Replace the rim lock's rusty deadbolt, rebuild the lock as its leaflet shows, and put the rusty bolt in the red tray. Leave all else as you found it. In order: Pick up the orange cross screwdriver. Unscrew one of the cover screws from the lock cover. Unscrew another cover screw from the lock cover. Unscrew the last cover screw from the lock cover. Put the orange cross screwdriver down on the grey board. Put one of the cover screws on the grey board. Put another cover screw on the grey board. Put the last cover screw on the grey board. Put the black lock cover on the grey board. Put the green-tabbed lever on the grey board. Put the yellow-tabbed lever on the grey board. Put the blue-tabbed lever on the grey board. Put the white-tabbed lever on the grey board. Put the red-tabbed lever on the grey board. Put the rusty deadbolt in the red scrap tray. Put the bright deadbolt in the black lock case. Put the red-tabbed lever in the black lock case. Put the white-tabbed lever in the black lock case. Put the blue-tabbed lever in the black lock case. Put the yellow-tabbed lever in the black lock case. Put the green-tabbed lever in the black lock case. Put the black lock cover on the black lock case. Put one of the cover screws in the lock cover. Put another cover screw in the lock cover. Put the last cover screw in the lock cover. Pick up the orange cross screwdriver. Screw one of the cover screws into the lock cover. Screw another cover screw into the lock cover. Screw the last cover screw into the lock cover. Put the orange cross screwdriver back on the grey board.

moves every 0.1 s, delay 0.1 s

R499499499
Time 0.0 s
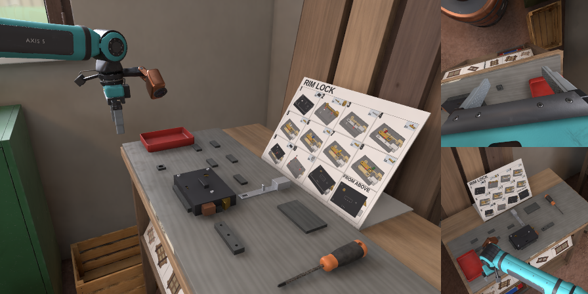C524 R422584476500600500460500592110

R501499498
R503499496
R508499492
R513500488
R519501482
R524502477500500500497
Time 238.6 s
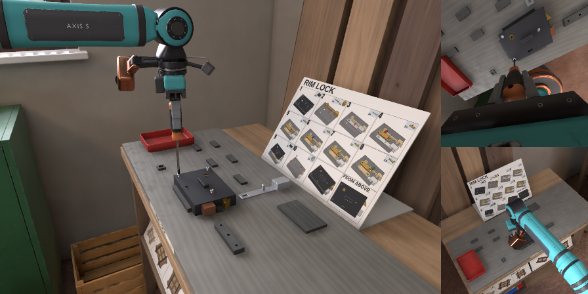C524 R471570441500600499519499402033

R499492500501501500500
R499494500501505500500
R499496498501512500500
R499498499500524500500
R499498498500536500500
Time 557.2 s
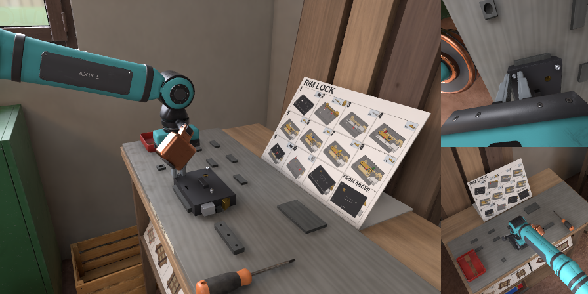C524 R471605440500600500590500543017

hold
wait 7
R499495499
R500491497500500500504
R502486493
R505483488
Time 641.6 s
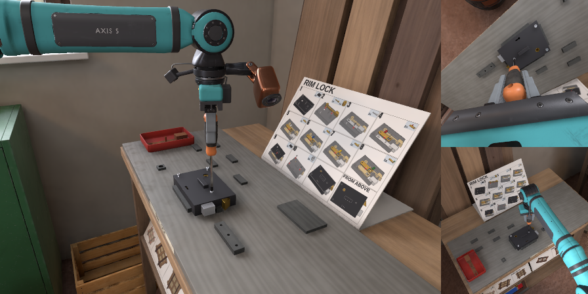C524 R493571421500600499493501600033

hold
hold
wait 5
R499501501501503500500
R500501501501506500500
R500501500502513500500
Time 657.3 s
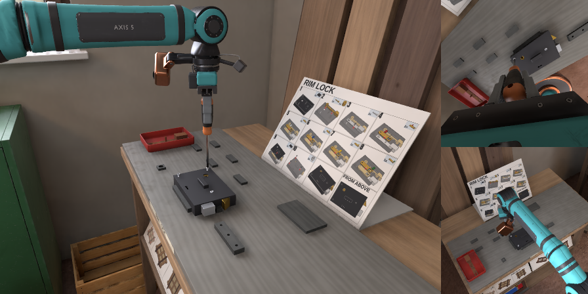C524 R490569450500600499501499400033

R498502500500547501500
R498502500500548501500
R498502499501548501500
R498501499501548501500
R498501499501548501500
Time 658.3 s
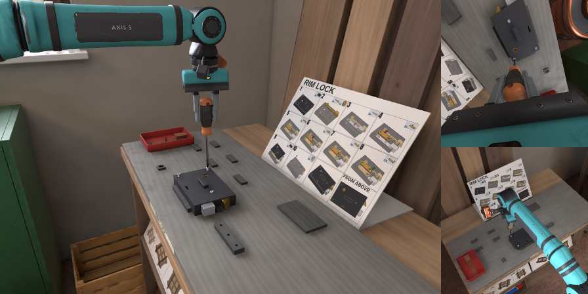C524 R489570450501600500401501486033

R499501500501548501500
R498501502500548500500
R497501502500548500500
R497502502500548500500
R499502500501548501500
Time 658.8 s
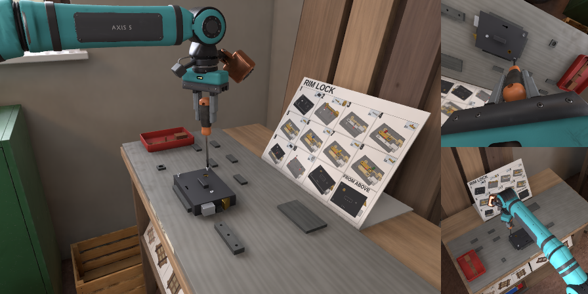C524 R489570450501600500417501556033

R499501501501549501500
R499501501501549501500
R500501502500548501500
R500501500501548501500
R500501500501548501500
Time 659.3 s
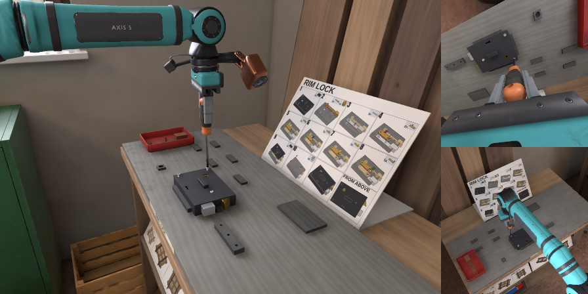C524 R489570450501600500476500597033

R499501500501548500500
R499501501500548500500
R499501501500548500500
R501502501500549501500
R501501500501548501500
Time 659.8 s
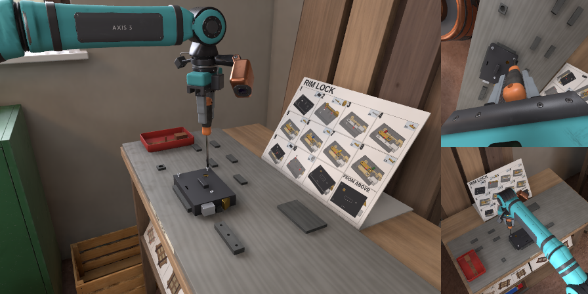C524 R490570450501600500548500588033

R501501500501548501500
R499501501500544500500
R499501501500539500500
R499501501500529500500
R499501500501519500500
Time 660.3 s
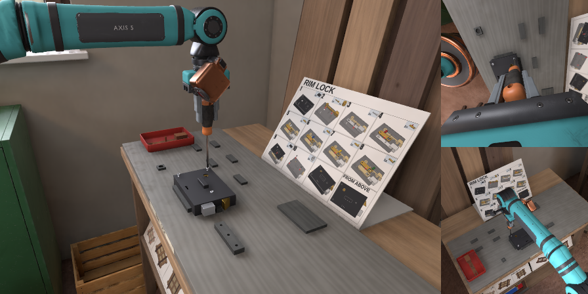C524 R490570451501600499593500537033

R499501500501510500500
hold
hold
hold
hold
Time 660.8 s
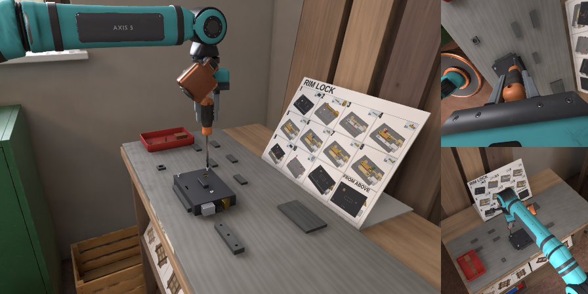C524 R490570451501600499598500520033

hold
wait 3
R499498500
R499496500
R499493500
R499492500501499500500
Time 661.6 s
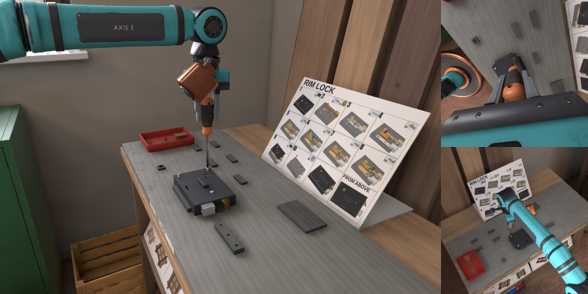C524 R490570451500600499598500520033

R499494500501495500500
R498496500500488500500
R498498500500475500500
R498499499500463500500
R499499499500450500500
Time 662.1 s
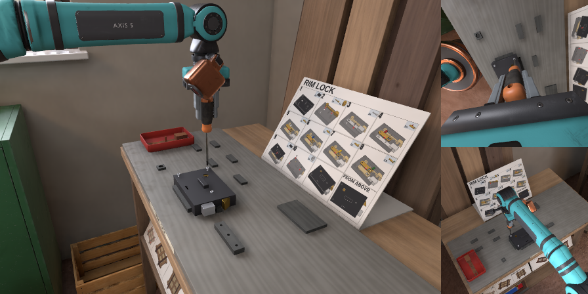C524 R490568451500600500592500539033

R498499499500443499500
R498499499500438499500
R497499499500437499500
R499499500500437500500
R499499500500437500500
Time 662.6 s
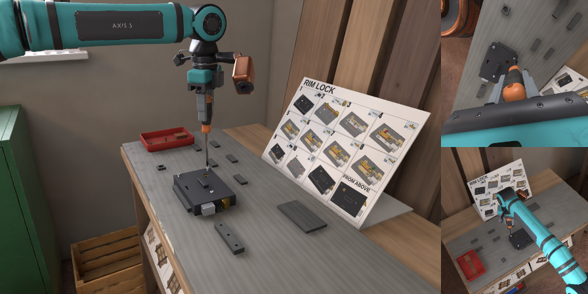C524 R489568451500600500527500596033

R499499499500436500500
R499498497501436500500
R499498497501436500500
R499498498501436500500
R499498500500436500500
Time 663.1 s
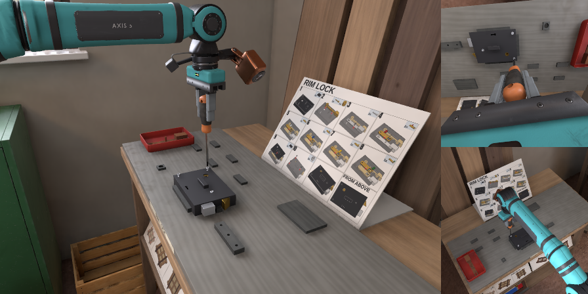C524 R489568450500600500435500576033

R499498499500436500500
R499498499500436500500
R499499498500436500500
R499499499500437500500
R501499499500437501500
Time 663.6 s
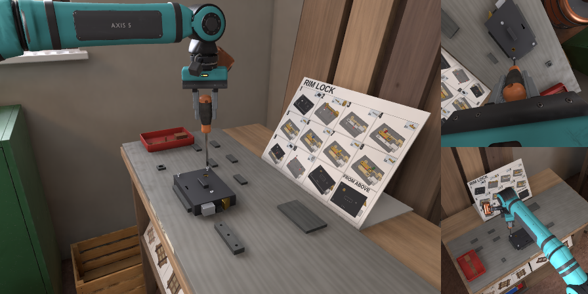C524 R489568450501600500401500487033

R501498499500436501500
R502498499500436501500
R500498499500436500500
R501498499500437500500
R500498499500442500500
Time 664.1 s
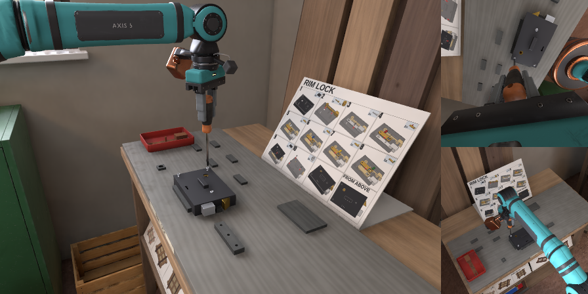C524 R490568450500600500455500410033

R500498499500449500500
R499499500499462500500
R499498500499475500500
R499498501499487500500
hold
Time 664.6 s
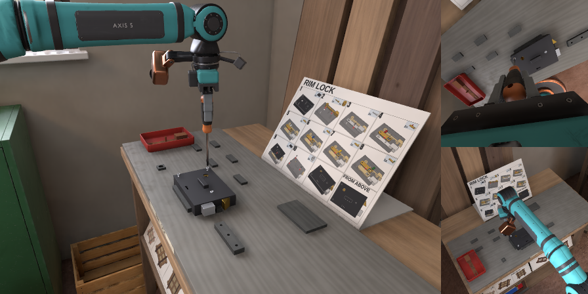C524 R490568450500600500517500402033

hold
R499499499
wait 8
R499500499
R499502499
R498504499
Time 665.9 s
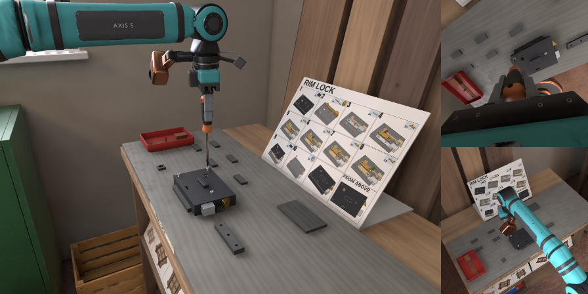C524 R490568450500600499520499402033

R498504500
R498503500
R499502500
R500501498501503501500
R500501498501509501500
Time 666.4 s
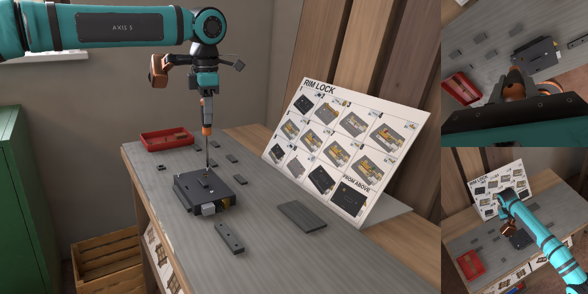C524 R490570450501600499520499402033

R500501500500519501500
R499502500500528500500
R498502500500537500500
R499502500500543500500
R498501500500547500500
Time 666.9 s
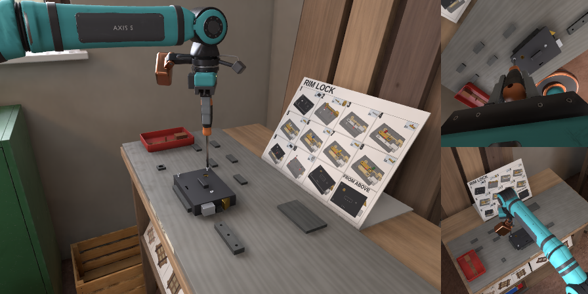C524 R490570450500600500489500401033

R499501500500548501500
R498502498501548500500
R498502499501548500500
R498502499501549500500
R499502500500549501500
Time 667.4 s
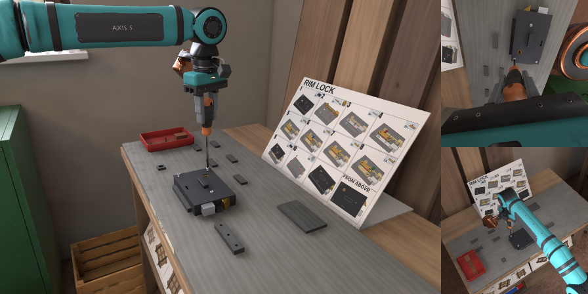C524 R490570450500600500426500433033

R499502501500548501500
R498502501500548500500
R498501501500548500500
R497501500501548500500
R497501500501548500500
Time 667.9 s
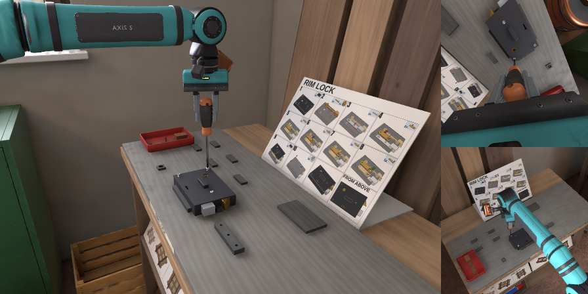C524 R489570450500600500400500500033

R497501500501549500500
R498501502500549501500
R498501502500548501500
R499501502500548501500
R499501501501548501500
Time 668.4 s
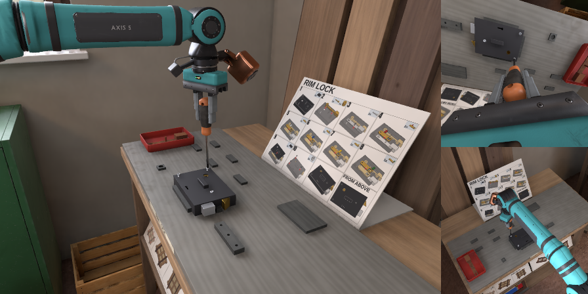C524 R489570450501600499426501568033

R499501501501548501500
R499500501501548501500
R498501501501548500500
R499501501501549500500
R500501501501549501500
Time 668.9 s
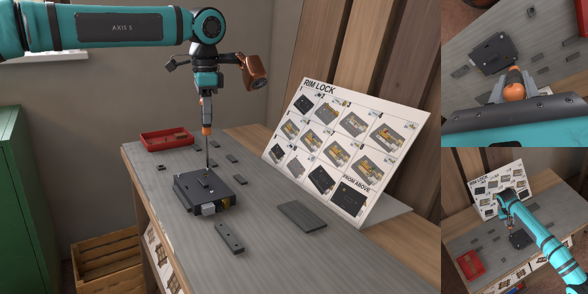C524 R489570451501600499490501600033

R500501501501548501500
R500501501501548501500
R499501501501548500500
R499501501501548500500
R501501500501548501500
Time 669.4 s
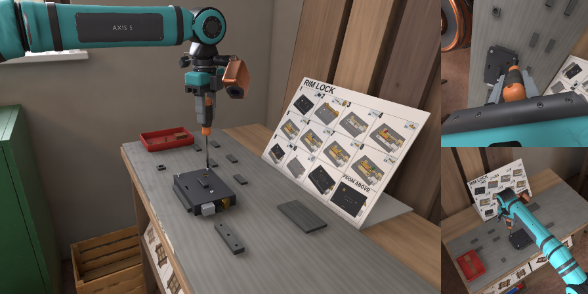C524 R490570451501600499560500580033

R501501500501544501500
R501501501501539501500
R499501500501529500500
R499502500501519500500
R499502500501510500500
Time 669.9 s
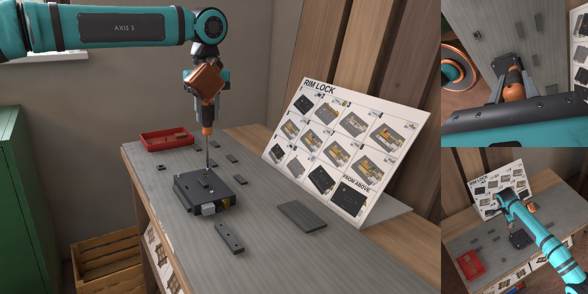C524 R490570451500600499596500529033

hold
hold
hold
hold
hold
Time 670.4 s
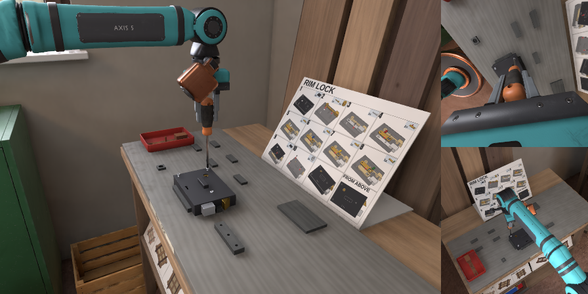C524 R490570451500600499598500521033

hold
hold
hold
hold
R499499501
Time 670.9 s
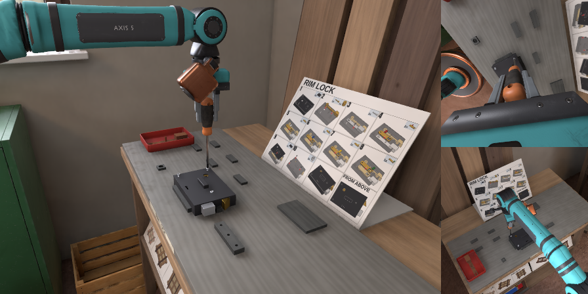C524 R490570451500600499598500521033

R499496501
R499494500
R499492500
R499494500501495500500
R499497499501488500500
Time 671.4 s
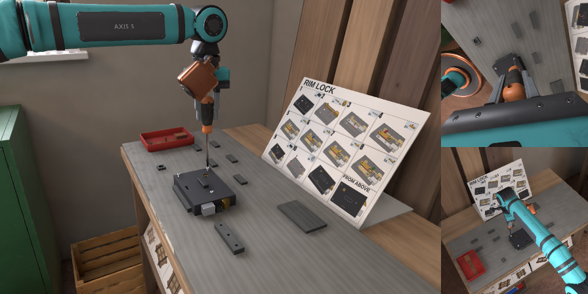C524 R490568451500600500598500521033

R499498500500475500500
R498498500500463500500
R497498499500450499500
R497499499500443499500
R497498499500438499500
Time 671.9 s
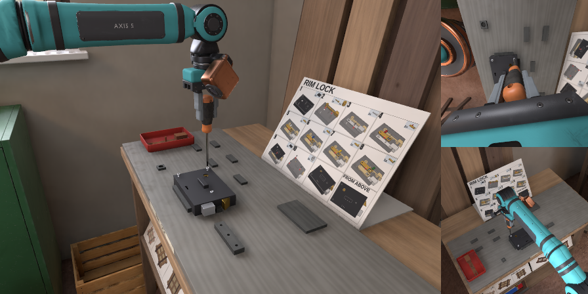C524 R490568451500600500575500566033

R498498500500437500500
R499499499500436500500
R499499498501436500500
R499499498501436500500
R499498498501436500500
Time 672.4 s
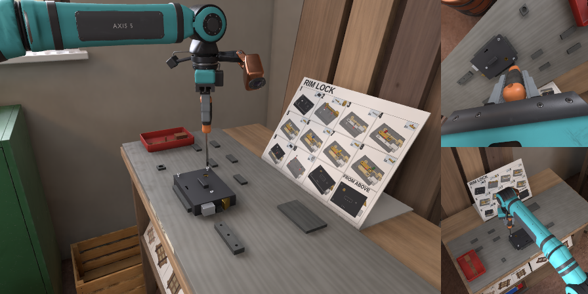C524 R489568451500600500488500599033

R499498499500436500500
R499498499500437500500
R499498499500437500500
R499498498501436500500
R499498498501436500500
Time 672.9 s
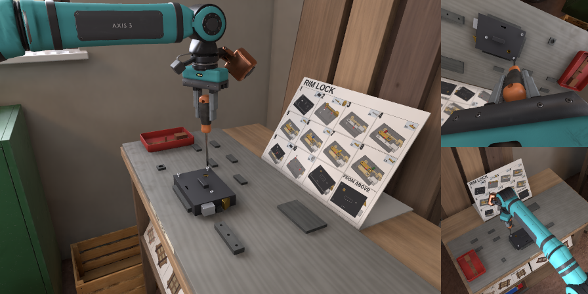C524 R489568451500600500411500545033

R499498499500436500500
R499498498500436500500
R500499498500436500500
R501499498500436501500
R502499499500437501500
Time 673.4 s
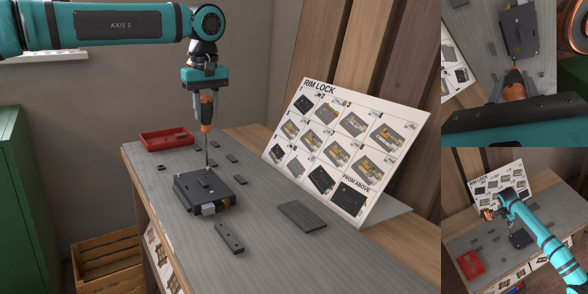C524 R489568450500600500413501450033

R501499499500437500500
R500499499500437500500
R500498499500442500500
R500498501499449500500
R500499501499462500500
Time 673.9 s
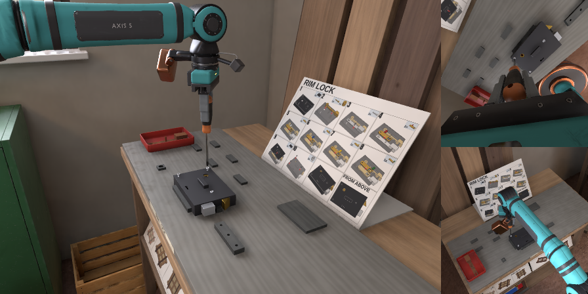C524 R490568450500600501489501401033

R499499501499474500500
R499499500500487500500
hold
R499498500500499500500
hold
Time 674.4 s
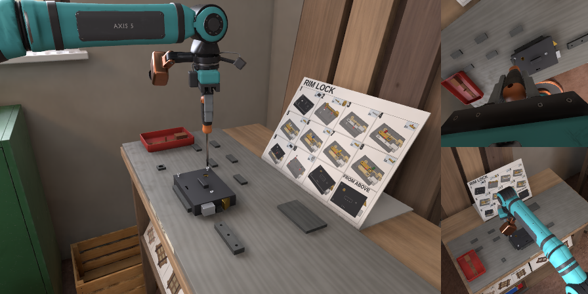C524 R490568450500600500520500402033

hold
R499499499
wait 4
R499500500
R499501499
R499503499
R499504499
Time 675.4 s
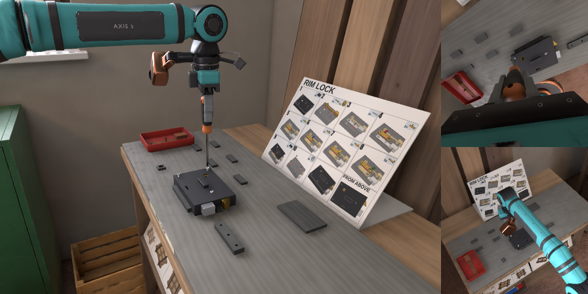C524 R490569450500600500520500402033

R499504499
hold
R498502498501504500500
R500502499500509501500
R500502499500519501500
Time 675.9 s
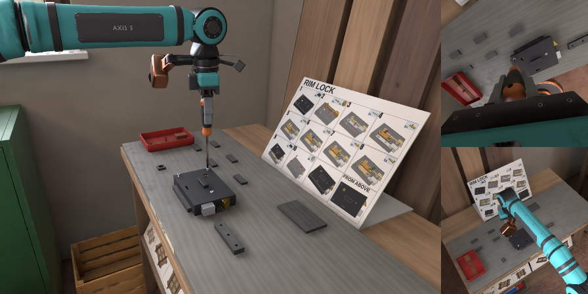C524 R490570450501600500519500402033

R499502499500528501500
R498502500500537500500
R498502500500543500500
R499502500500547501500
R499502499501548501500
